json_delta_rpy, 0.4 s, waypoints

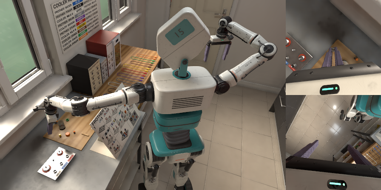R 330 -344 418, 0 0 -100, 0 100 0, 128. L 173 808 60, -9 27 -96, 95 32 0, 11. Base. Camera -815 407 1156, 74 -16 -65, -19 -98 3

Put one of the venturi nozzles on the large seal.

{"right": {"position": {"x": -0.3, "y": -0.1, "z": -0.5}}, "left": {"position": {"x": -141.1, "y": -4.2, "z": 24.9}, "rotation": {"roll": -0.2, "pitch": -0.2, "yaw": 17.1}, "grip": 0.00}, "base": {"forward": -0.1, "left": 0.0, "turn_left": 0.0}}
